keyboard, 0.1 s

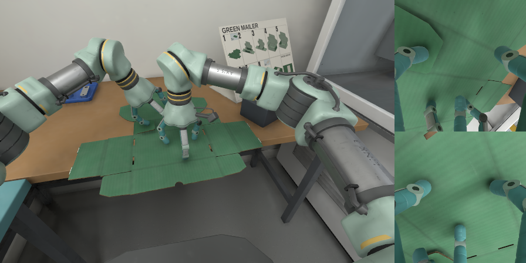R -46 383 420, -1 100 0, -73 -1 -68, 84, tips 0 -50 146, 44 25 146, -43 25 147. L -126 353 530, 40 88 24, 22 -35 91, 94, tips 0 56 147, 47 -26 146, -48 -28 147. Base. Camera 401, 0 63 78, 100 0 0

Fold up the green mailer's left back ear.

R> d3 r3 L> a1 r4 s1
